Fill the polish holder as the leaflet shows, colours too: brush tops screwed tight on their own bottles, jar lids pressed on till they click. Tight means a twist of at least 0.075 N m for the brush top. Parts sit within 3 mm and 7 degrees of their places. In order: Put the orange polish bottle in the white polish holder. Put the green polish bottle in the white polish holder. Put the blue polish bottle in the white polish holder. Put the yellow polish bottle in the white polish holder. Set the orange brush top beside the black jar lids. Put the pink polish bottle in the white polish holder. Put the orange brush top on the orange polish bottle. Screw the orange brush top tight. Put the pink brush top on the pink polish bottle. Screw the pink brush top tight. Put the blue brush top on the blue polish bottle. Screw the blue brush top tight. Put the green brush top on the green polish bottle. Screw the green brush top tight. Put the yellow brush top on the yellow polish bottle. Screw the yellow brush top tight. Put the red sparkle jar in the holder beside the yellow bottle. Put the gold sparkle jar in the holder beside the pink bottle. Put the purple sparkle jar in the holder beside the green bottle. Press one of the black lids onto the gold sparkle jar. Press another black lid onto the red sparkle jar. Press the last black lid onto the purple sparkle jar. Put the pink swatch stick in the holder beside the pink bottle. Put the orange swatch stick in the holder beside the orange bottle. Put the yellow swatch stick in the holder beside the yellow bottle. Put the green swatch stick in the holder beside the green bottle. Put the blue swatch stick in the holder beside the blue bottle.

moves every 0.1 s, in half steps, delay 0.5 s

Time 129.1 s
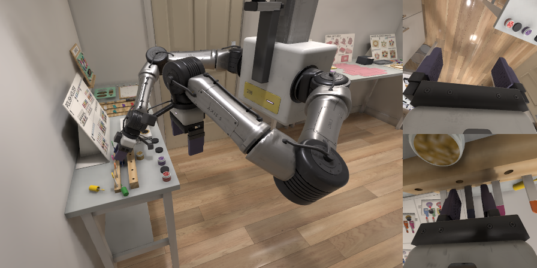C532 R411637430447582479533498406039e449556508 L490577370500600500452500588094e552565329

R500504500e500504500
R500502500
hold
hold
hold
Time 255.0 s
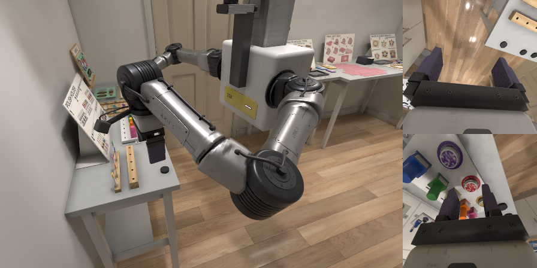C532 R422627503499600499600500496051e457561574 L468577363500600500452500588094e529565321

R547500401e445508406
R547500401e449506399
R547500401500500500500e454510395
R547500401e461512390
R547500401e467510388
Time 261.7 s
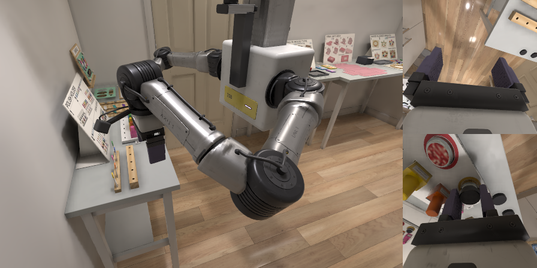C532 R426636488500600500600500496035e447565563 L468577363500600500452500588094e529565321

R500508500
hold
hold
R502504501
R502502501500500500514
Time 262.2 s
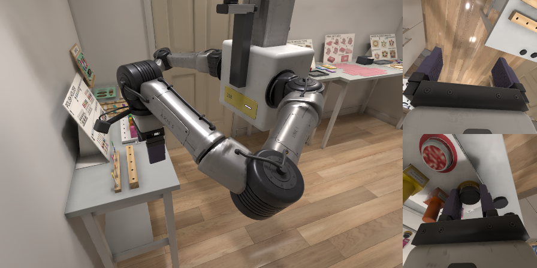C532 R426638488500600500600500496035e447566563 L468577363500600500452500588094e529565321

R502502501500500500508
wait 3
R500500500
R498496499
R501486498
R504478495500502500508
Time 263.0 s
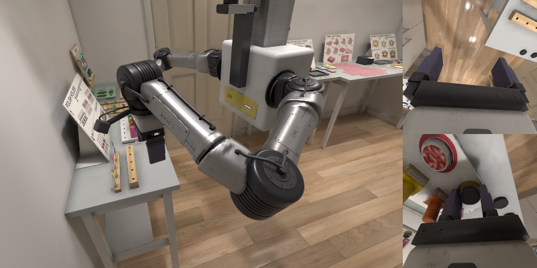C532 R426638488500600500600500496044e447566563 L468577363500600500452500588094e529565320

R516474477500508500500
R531476453500514500500e477494471
R550484427500522500500e464502450
R561492413500528500500e456512428
R566498407500530500500e453516415
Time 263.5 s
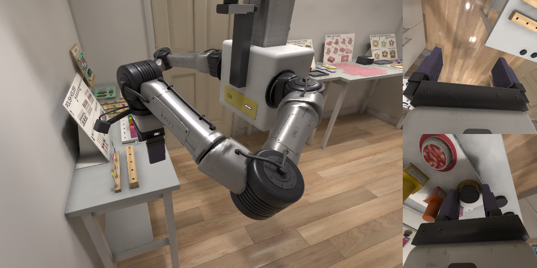C532 R427635487500600500600500494043e447565563 L468577363500600500452500588094e529565321

R565502408500528500500e455516406
R560508414500526500500
R552514427500524500500
R536518449498518499500
R520520472498510499500
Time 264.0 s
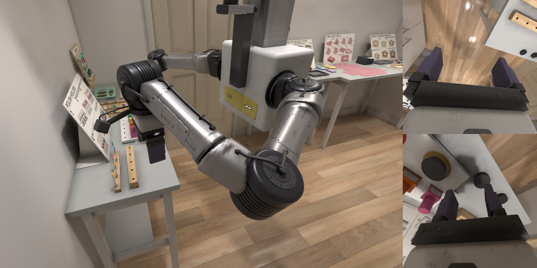C532 R439632469500600500597500475051e438567549 L468577363500600500452500588094e529565321

R508514491
R501506498
hold
hold
R500508500
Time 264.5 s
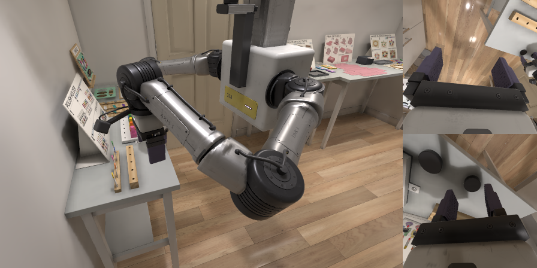C532 R450636453500600500591500458051e431572530 L468577362500600500452500588094e529565321

R500516500
R500530500
R500536500
R500532500
R499522502
R499510502
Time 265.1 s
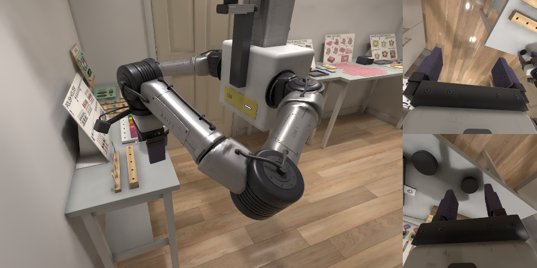C532 R450638452500600500591500458051e431574530 L468577363500600500452500588094e529565320

hold
hold
R500500500500500500475
hold
hold
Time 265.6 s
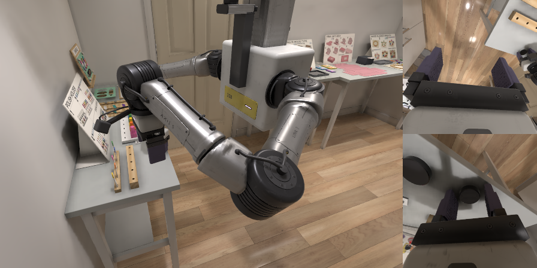C532 R450645453500600500591500458051e432577529 L468577363500600500452500588094e529565320

hold
hold
hold
hold
hold
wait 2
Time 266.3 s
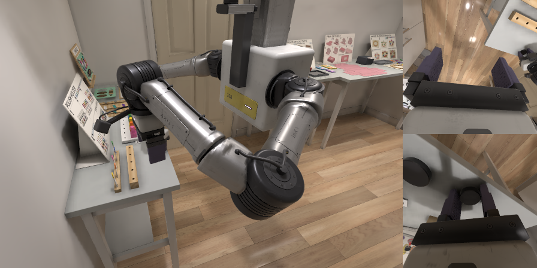C532 R450645453500600500591500458035e432577529 L468577363500600500452500588094e529565320

R500488500
R499472502
R493454512
R482442529e504458537
R467450556
R454466579
R448484592
R445494592
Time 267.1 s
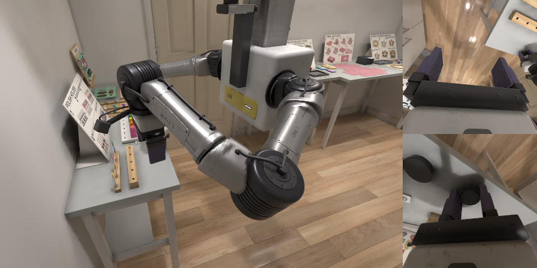C532 R450640453500600499591500458035e432575531 L468577362500600500452500588094e529565321

R444500591
R445500592
R445500592
R445502592
R449506585
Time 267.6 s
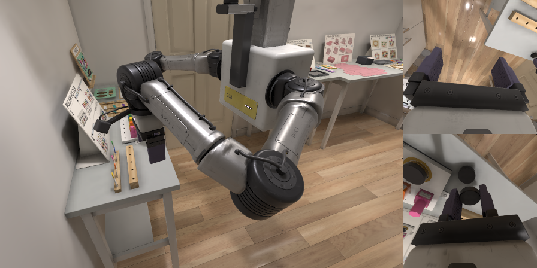C532 R438632473500600499591500458035e440567553 L468577363500600500452500588094e529565320

R456510575
R470514553
R482514532
R491510511
hold
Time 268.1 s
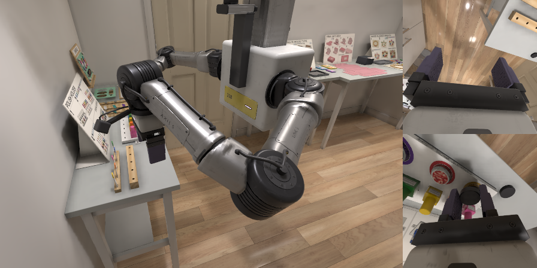C532 R424632497500600499591499458035e454564570 L468577363500600500452500588094e529565320

R500500500
hold
R500500500
R501504498
R501510498
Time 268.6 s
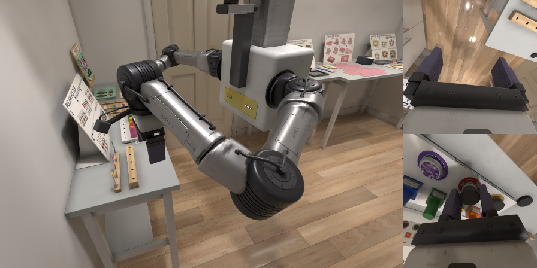C532 R420635505500600500591500458035e457563574 L468577363500600500452500588094e529565320

R501512498
R500512500
R500512500
R500512500e495498496
R500514500e494494495
Re497496497
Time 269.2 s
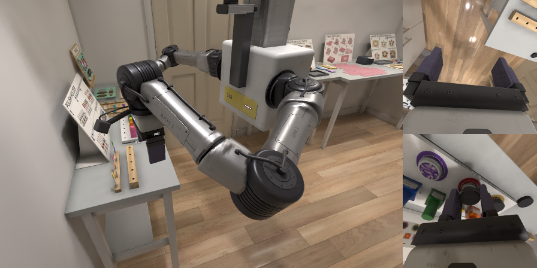C532 R420636505500600500591500458035e457564573 L468577363500600500452500588094e529565321

hold
hold
R500504500
R500502500500500500514
R500502500500500500509
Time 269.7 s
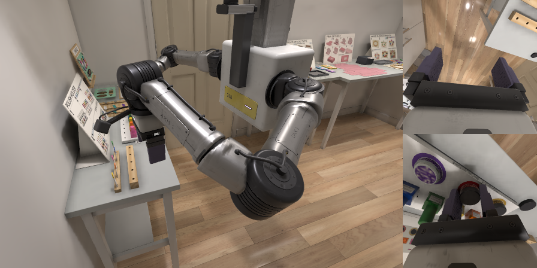C532 R420638505500600500591500458035e456563573 L468577363500600500452500588094e529565321

hold
R501500498
R500496500
R500486500
R503478497500498500508
R514474480500486500500
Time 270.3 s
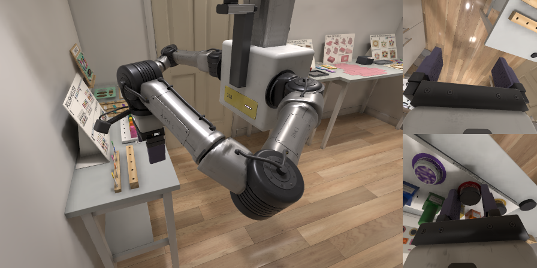C532 R420639505500600500591500458049e456563573 L468577363500600500452500588094e529565320

R527476460500472500500
R543484435500456500500
R556492416500444500500
R560498407500438500500
R562502409500438500500
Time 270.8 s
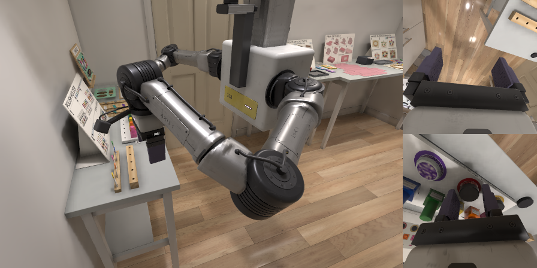C532 R421635504500600500592500461044e456563573 L468577363500600500452500588094e529565320

R557508418500444500500e450510428
R549514431500452500500
R530518454500468500500
R516520477500484500500
R506514492500494500500
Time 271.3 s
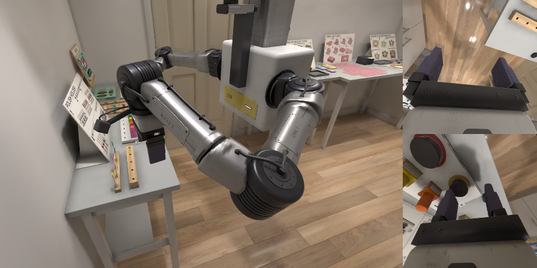C532 R434632483500600500600500509052e446565561 L468577363500600500452500588094e529565321

hold
hold
hold
hold
hold
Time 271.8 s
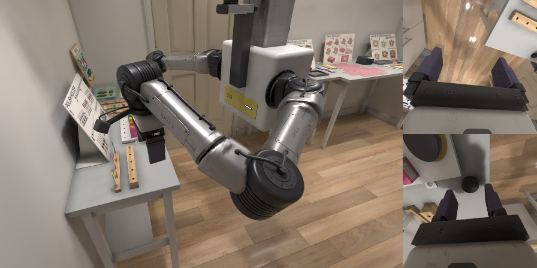C532 R442637472500600500594500534052e439568550 L468577363500600500452500588094e529565321

hold
R497500500
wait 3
R500506500
R500516500
R500530500
R500536500
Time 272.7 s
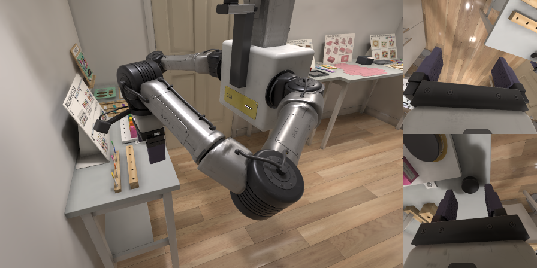C532 R442637472500600500594500534052e439568550 L468577363500600500452500588094e529565321

R500532500
R500522500
R500512500
hold
R500500500
R500500500500500500475
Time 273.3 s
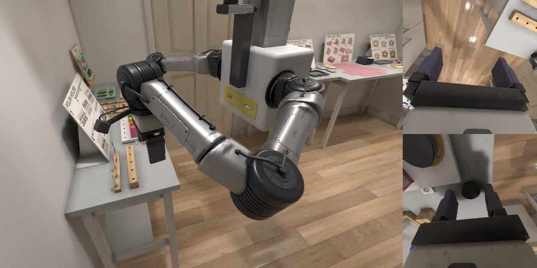C532 R441643472500600500594500534052e439571549 L468577363500600500452500588094e529565321

hold
hold
hold
hold
hold
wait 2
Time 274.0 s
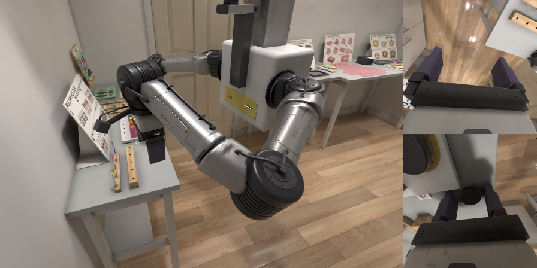C532 R441645472500600500594500534052e439572549 L468577363500600500452500588094e529565321

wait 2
R500488500
R500474503
R493454512
R484444526
R471448551
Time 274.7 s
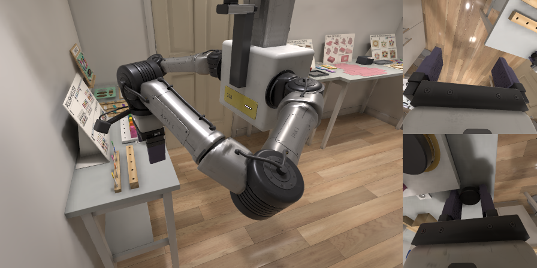C532 R442645472500600500594500534035e439572549 L468577363500600500452500588094e529565321

R460464574
R452482587
R448494589
R448500589
R448500589
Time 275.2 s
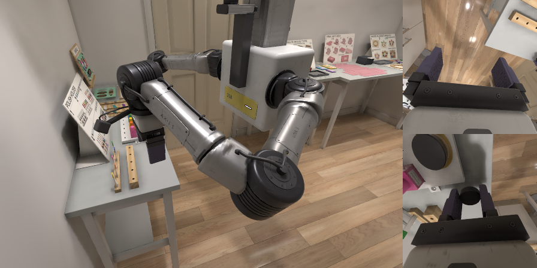C532 R437633479500600500594500534035e442566556 L468577362500600500452500588094e529565320

R448500592
R449502590
R453506583
R457510571
R471512548
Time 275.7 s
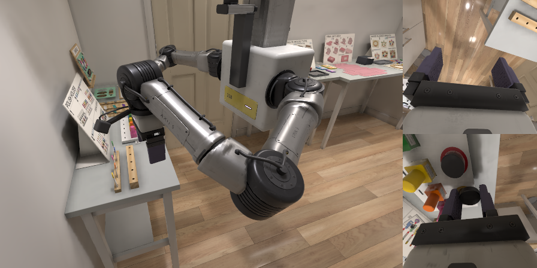C532 R425631501500600500594500534035e456563573 L468577362500600500452500588094e529565320

R484514529
R494510511
hold
hold
hold
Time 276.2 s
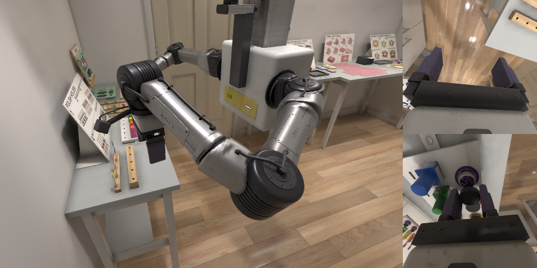C532 R414633521500600500594500534035e464561580 L468577363500600500452500588094e529565320

hold
R501500498
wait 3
R500500500504500501500
R500500500507500504500
R500498497510500503500
R501498498510500503500
R500498500507500504500
